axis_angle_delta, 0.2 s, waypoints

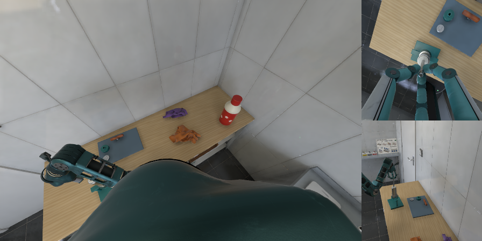R 338 391 332, 14 21 -97, 14 -97 -19, 5, tips 0 -12 152, 10 6 153, -8 5 151. Base. Camera 97 -22 923, 52 -18 -84, -32 -95 0

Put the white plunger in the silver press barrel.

position: 0.0 0.0 0.0; rotation: -0.96 -0.26 -0.07 0.1; gripper: 0.2; thumb: 0.1 1.7 -1.0; index: -1.9 -1.7 -1.5; middle: 1.5 -0.8 -0.9
base: 0.0 0.0 0.0
